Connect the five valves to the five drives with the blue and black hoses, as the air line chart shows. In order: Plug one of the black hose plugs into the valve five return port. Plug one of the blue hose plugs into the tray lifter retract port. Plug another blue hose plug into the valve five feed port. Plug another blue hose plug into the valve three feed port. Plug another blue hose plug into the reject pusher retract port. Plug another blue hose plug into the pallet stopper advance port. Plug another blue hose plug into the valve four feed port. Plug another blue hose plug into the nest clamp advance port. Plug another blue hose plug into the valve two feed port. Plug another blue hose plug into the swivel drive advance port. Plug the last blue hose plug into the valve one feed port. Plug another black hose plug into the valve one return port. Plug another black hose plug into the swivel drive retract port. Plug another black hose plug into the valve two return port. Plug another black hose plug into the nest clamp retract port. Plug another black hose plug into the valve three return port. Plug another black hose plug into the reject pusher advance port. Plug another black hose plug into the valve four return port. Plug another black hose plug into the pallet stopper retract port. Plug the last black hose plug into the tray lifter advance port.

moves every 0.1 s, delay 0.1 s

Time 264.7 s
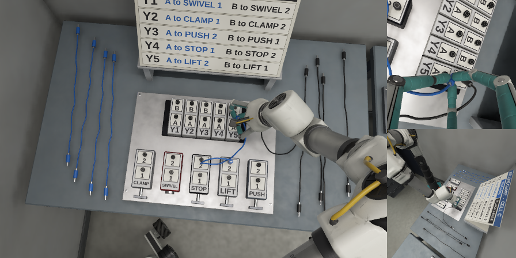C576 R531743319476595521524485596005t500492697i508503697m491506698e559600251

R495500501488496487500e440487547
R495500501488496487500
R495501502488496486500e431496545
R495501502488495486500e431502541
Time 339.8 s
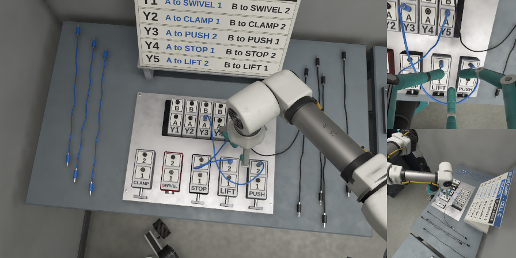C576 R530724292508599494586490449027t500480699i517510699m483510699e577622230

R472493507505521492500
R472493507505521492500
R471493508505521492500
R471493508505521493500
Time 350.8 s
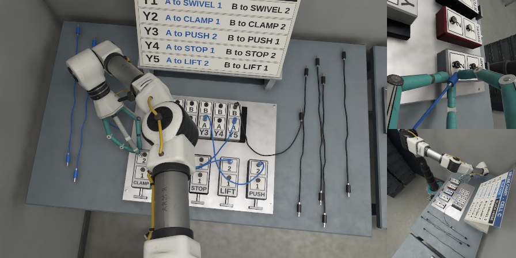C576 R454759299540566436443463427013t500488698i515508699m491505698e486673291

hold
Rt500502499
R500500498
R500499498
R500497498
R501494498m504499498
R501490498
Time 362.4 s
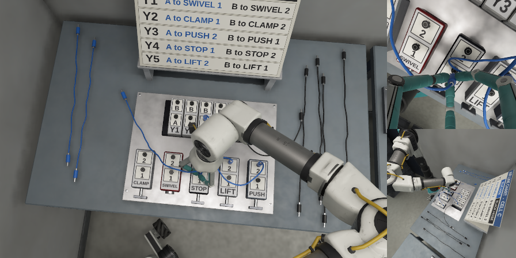C576 R503749278491599487599508492007t500491697i510507698m492502697e576643239

hold
hold
hold
hold
hold
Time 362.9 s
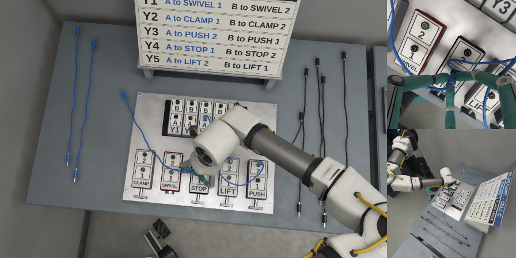C576 R503750278490599490599509492007t500491697i510507698m492502697e577642238

hold
hold
hold
hold
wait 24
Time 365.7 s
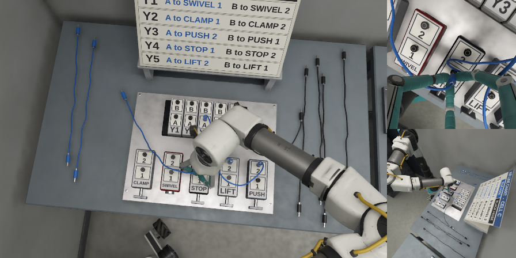C576 R503750278490599490599509492007t500491697i510507698m492502697e577642238

hold
hold
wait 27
R500500498
R500502498
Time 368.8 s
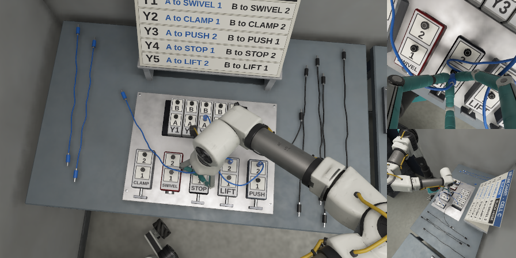C576 R503750278490599490599509492007t500491697i510507698m492501697e577642238

R500503497
R500503497
R500502498
R499502498
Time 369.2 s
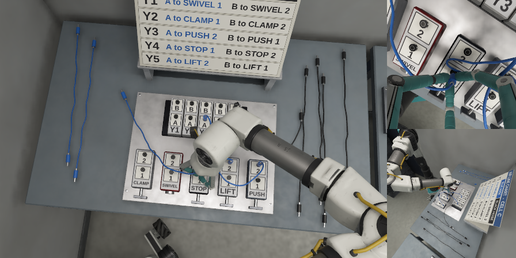C576 R504751278490599490599509492007t500491697i510507698m492501697e577642238

R499503499t500509497i486491494m513496495
R499504499t500511496i484490493m515495494
R500504499t500513496i482489493m517494493
hold
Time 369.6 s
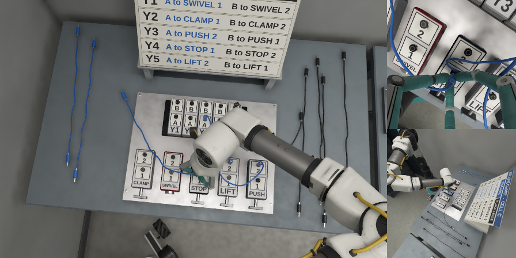C576 R503751278490599490599509492006t500491697i510507698m492501697e576642238

Rt500512496
hold
hold
R500501499
R501499499
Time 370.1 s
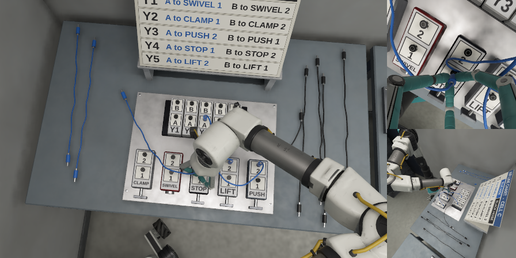C576 R504751278490599490599509492006t500491697i510507698m492501697e576642238

R500498500
R500497501
R499497501
Rt500510497i485490494m514495495
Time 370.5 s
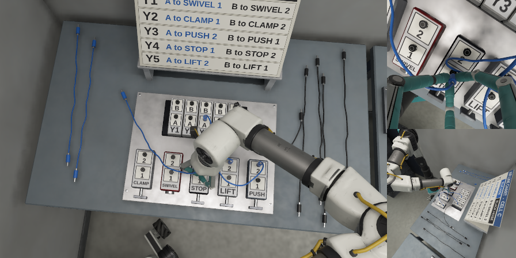C576 R504751278490599490599509492006t500491697i509507698m492501697e577642238

Rt500507498i488491496m511497497
R499498499i488491495
Rt500508498m512497496
Ri487491495
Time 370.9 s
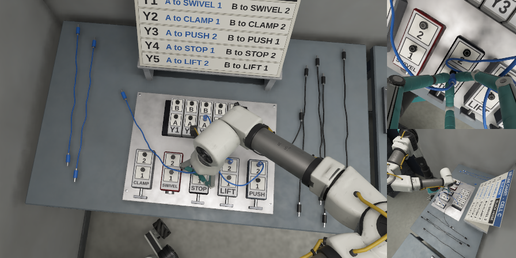C576 R504751278490599490599509492007t500491698i510507699m492501698e576642238

hold
hold
hold
hold
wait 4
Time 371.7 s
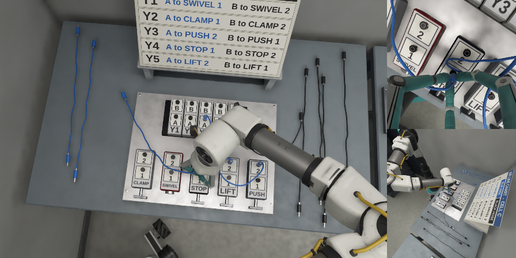C576 R504751278490599490599509492006t500491698i510508699m492501698e576642238

hold
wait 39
Rt500509497m513496496
hold
hold
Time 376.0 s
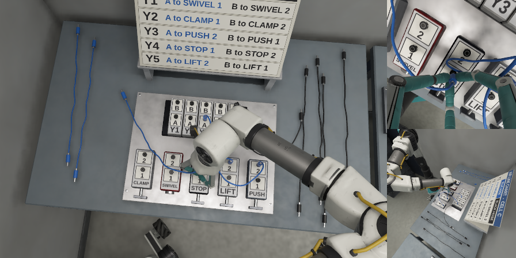C576 R504751278490599490599509492006t500491698i510508699m492501698e576642238

hold
hold
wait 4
R498498498504500499500
R497497497507500497500
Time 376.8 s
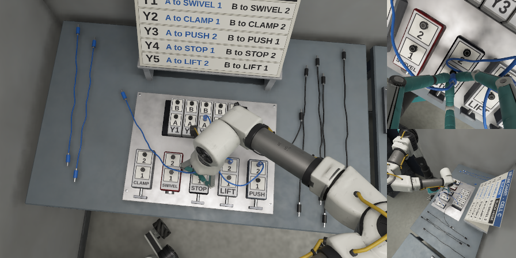C576 R504751279490599490599509492006t500491698i510508699m492501698e576642238

R497497497507500497500i486490494m513496495
hold
R499499498
R500500498
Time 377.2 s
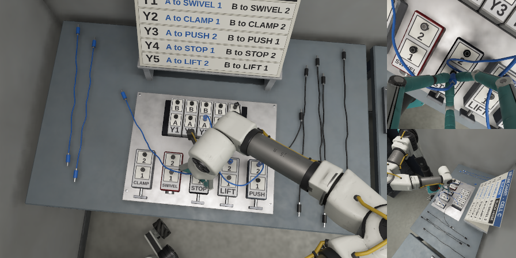C576 R503750278493600497600507493006t500491698i510508699m492501698e577642237

R500501498
R499501498
hold
R499501499
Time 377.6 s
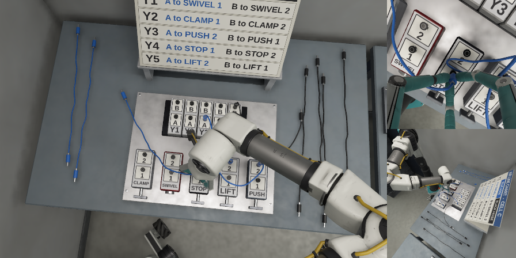C576 R503751278493600497600507493006t500491698i510508699m492501698e577642237

R499501499
R499502499
R499502500
R500502500
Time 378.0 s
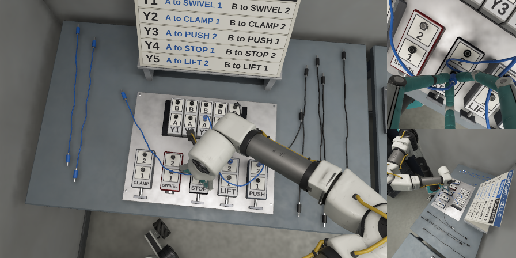C576 R503751278493600497600507493006t500492698i510508699m492501698e577642237

Rt500510497i485489494m514496495
R500501499t500512496i483488493m516495494
Rt500513495i481486491m518493492
Rt500514495i480486491m519493492
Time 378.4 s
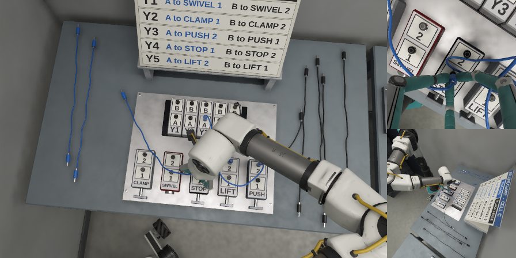C576 R503752278493600497600507493006t500492698i509508699m492501698e577642238

hold
hold
Rt500512495i482487492m516494493
Rt500503498i492492496m507500497
Rt500494501i502498500m496506501
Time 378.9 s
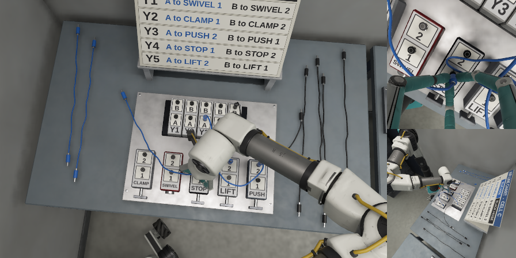C576 R503752278493600497600507493006t500492698i509508699m492501698e577642238

Rt500491502i506500501m493508502
R499499499t500491502i506501501m493509502
Rt500496501i506502501m495504501
Ri504502500m499501500
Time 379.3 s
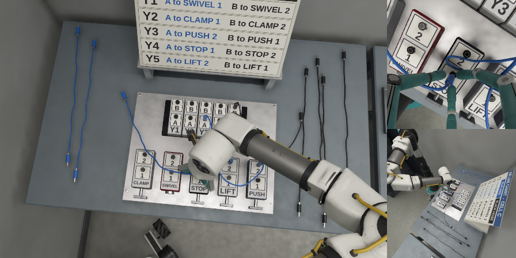C576 R503752278493600497600506493021t500482700i514508700m485509700e577642238

Rm500499500
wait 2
Rt500506499i496499500m504497500
Ri496498500
Rt500506500i496498500m505498500
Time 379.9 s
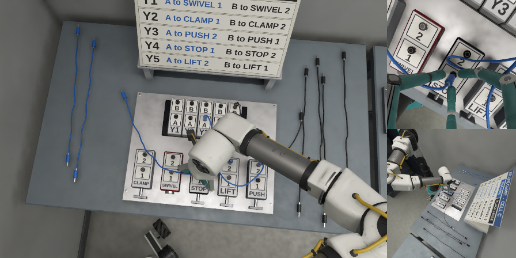C576 R503752278493600497600507493021t500484700i516509699m486508700e576642238

Rt500504500i496498500m505498500
Rt500499500m505498500
Ri497498501m500499500
R500501499i497498500m499500499
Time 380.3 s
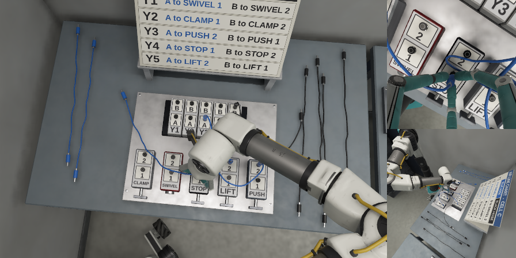C576 R503752278493600497600507493010t500488700i510506699m490506700e576642238

R500503499t500501500i499500500m503498499
R499505499t500513496i487492494m517490494
R499506499t500521492i477486488m527485488
R499506499t500525489i471483484m531482483
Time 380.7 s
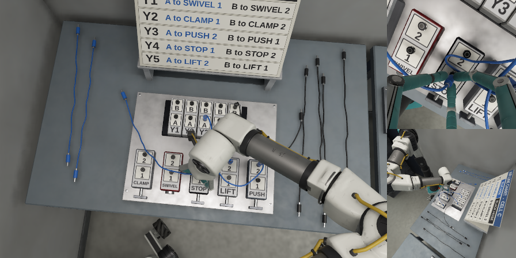C576 R503753278493600497600507493008t500488699i508505699m492505699e576642238

R499507499t500527488i469481483m534480481
R499507499t500530487i466479480m537477478
R499506499t500531486i464478479m539476477
R499506499
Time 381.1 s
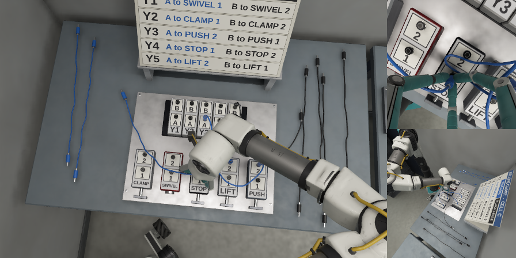C576 R503754278493600497600507493005t500490698i506505698m493506699e576642239

hold
hold
hold
R498505499
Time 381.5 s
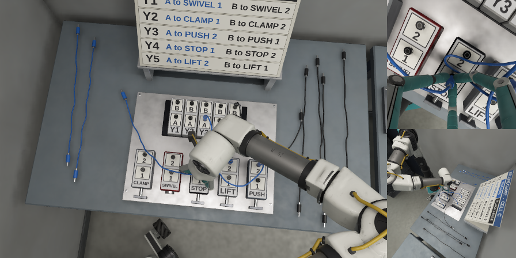C576 R504755278493600497600507493005t500490698i506506698m493506699e576642239

R498507499
hold
R499508499
hold
hold
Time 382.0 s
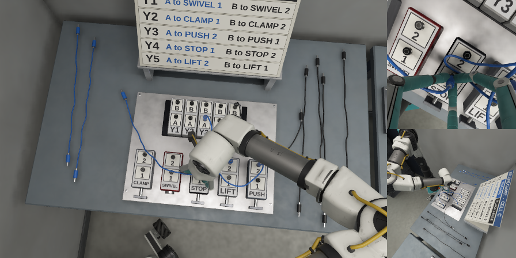C576 R504755278493600497600507493005t500491698i506506698m493506699e576642239

hold
R498502499
R498498499
R499495499
R499493499
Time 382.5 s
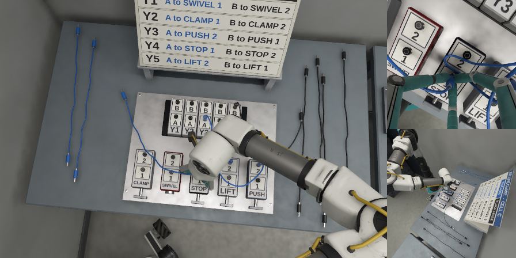C576 R504755278493600497600506493005t500490698i506506698m493506699e576642239

hold
hold
hold
hold
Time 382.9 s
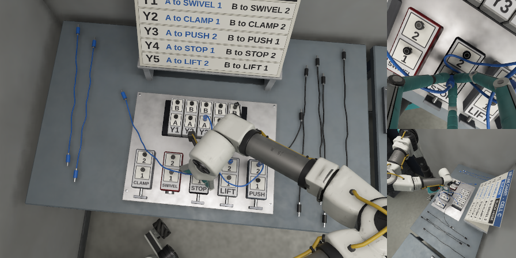C576 R504755278493600497600506493005t500490698i506506698m493506699e576642239

hold
Rt500527488i467479481m535477479
Rt500515495i482487491m520486490
Rt500496500i504500499m497499498
R498495499t500489501i511504501m489504500
R498490499t500489501i512505501m488504500
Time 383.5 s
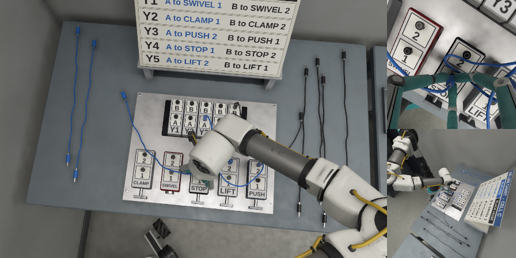C576 R504755278493600497600506493008t500489698i507506699m492506699e576641239

R499487498i511505502m491504501
R500481498t500499501i507503501m498501501
R501474499m501500500
R501463499t500501500
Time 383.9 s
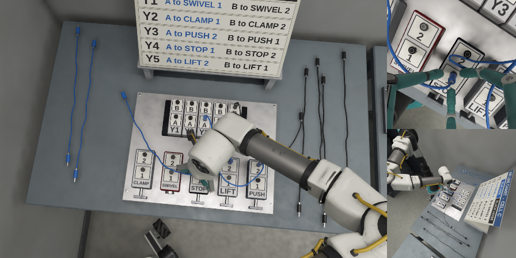C576 R503751278493600497600507493031t500479699i520511700m480511700e577641237

R501453500i498499500
R498450501501499500500i497499500
R495454503502498500500i497499500
R495469503
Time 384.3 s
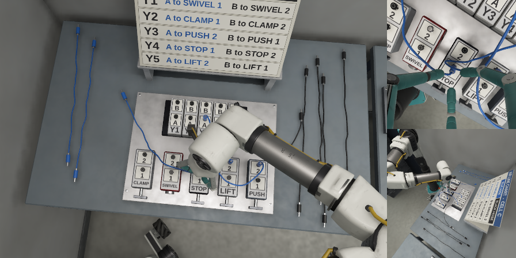C576 R503737279493600497600507493029t500480699i520511700m482510699e579639232

R497484501
hold
R499498499
hold
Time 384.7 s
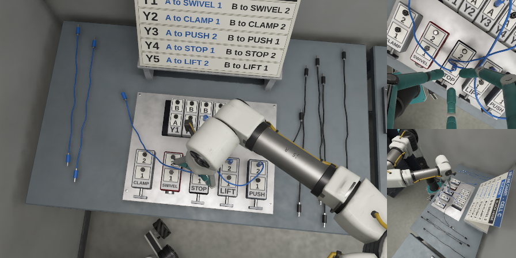C576 R502729280493600499600507495028t500480699i518510700m482510699e579638231

hold
hold
R487496509504495499500
R475493518509491498500
R464493528512487497500
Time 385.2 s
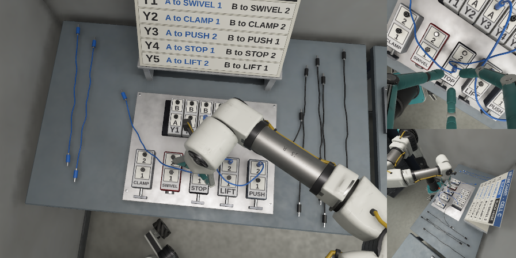C576 R501728281493600501600507497028t500480699i518510700m482510699e579638232

R460494532514485496500
R459496534515484497500
R458496534516484497500
R459497533516485497500
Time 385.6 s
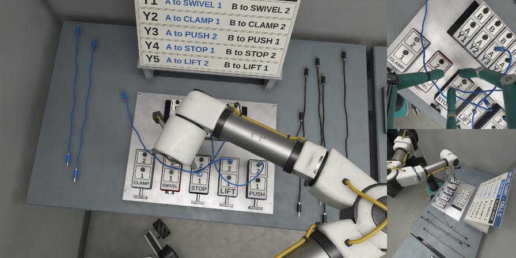C576 R488727294496599516599502515028t500480699i518510700m482510699e572640246

R460498532516485497500
R461502531516485497500
R462506529516484497500
R464513529516484497500
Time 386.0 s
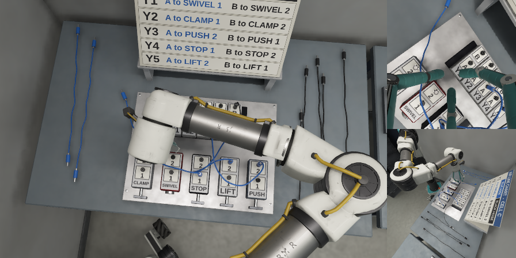C576 R474727306495594533594494533028t500480699i518510700m482510699e563643259

R466519529515485497500i499500500
R468523529515485497500m501500500e477507522
R468525529515485498500
R467526530515485498500e475507522
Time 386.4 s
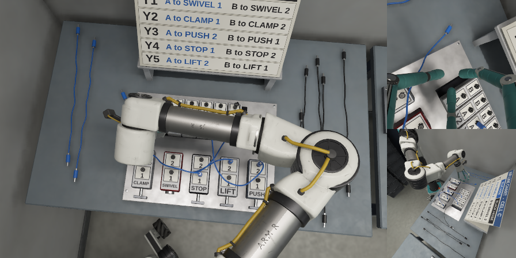C576 R462733318491588547587483547028t500480699i517510700m482510699e554647269

R467528530515486498500i499499500
R467528531515486498500t500501500m500499500
R469530530514486497500
R474534528512487498500
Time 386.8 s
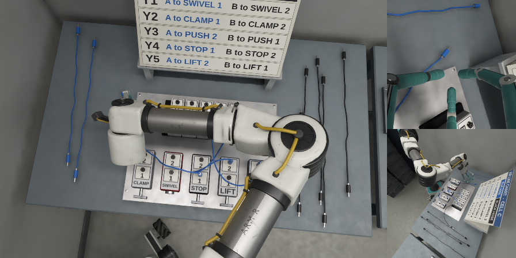C576 R450743330485579559577472557026t500480699i517510700m483510699e545650277

R479538525510490498500e475514515
R485538522508493499500
R490535518505495499500
R494528514503496500500
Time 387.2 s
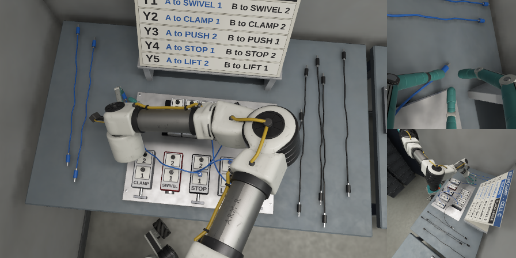C576 R443755339479572566570464562026t500481699i516509700m483509699e535655282

R497521509502497500500
R499512505502499500500
hold
hold
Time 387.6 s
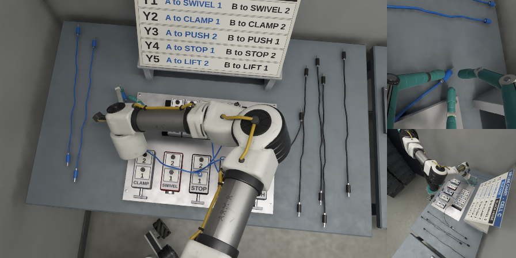C576 R442763343477571567568462563026t500481699i516509700m483509699e531658284

hold
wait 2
R497502503m501500500
R495506507500501500500t500501500
R494508507t500504499i494497498m505498499
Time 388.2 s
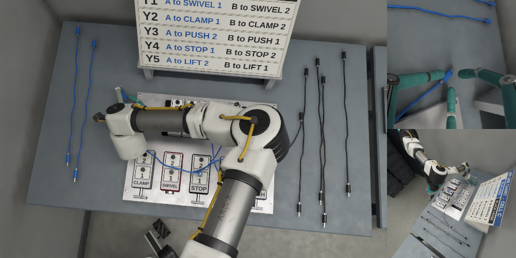C576 R442763343478571567568462563026t500481699i516509700m483509699e530659284

R496509505500502500500t500502500i499499500m501499500
R498507501t500503499i496498499m503498499
R500506500t500504499i495497499m505497499
R500504499t500499500i500500501m500501500
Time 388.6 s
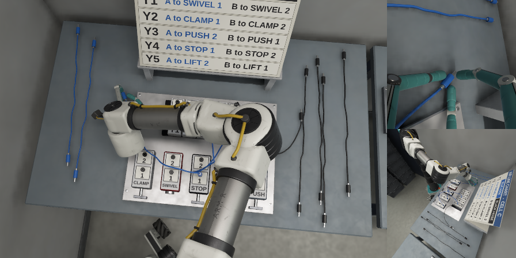C576 R440766346479571567569462562019t500484699i514508699m486508699e527661285

R500503498t500502500i497498499m503498499
Rt500502500i496498499m504497499
Ri495497498
Rt500502500m504497499
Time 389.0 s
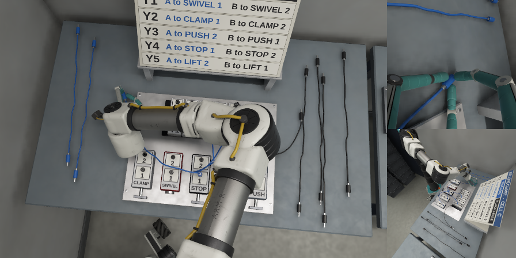C576 R440767346479570568569462561011t500488698i509505698m489507698e526661286

hold
Ri498499500m504496499
Rm505495499
hold
hold
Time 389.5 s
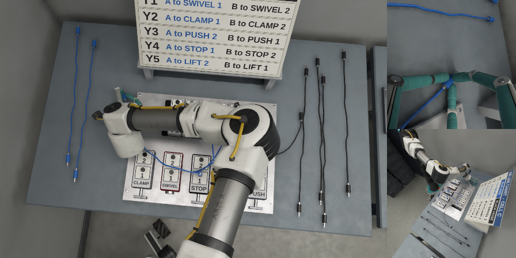C576 R440767346479570568569462561008t500489698i507504698m490507699e526661286

hold
R501500499
R501497499
R501493499
R500489499
R501483498t500502500i501501501m501497499
R503478497
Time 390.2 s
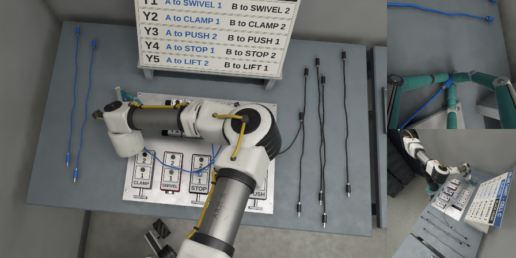C576 R440766346479571567569462562008t500488698i506503698m490507699e527661285

R508472495i501501500
R512468491t500504499i499499499m504496498
R518468487
R523472482500501501500
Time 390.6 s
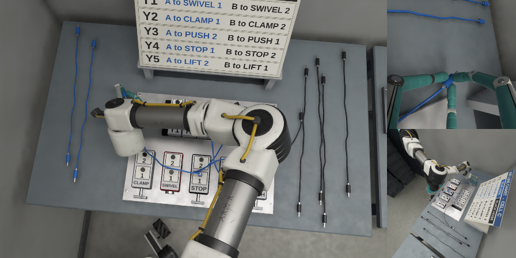C576 R443758345479571568569462561009t500488699i507504698m489507699e532657283

R529478478501502501500
R532482476501502501500
R533485474501502501500
R534485474501502501500
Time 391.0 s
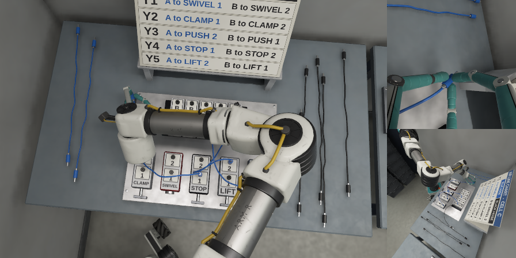C576 R452750338479570568570462560008t500488699i506504698m489507699e543653277

R534486474501503501500
R534486474
R534488475500502501500
R535491476500502501500
